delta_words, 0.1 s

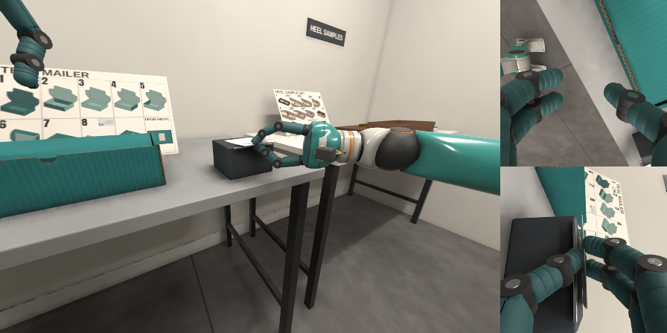R 21 68 345, -96 1 27, -1 -100 0, 0, tips 0 -6 145, 12 7 146, -12 5 146. L -270 -41 198, -1 100 0, 0 0 100, 35, tips 0 26 145, 12 -25 147, -12 -26 146. Base. Head 0 19. Camera 150, 0 33 95, 100 0 0

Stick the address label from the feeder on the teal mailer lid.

R right 2 up 12 away 1 tipaway 0t500514493i500489495m500489494 L right 0 open 1t500500500i500500500m500500500 E501500
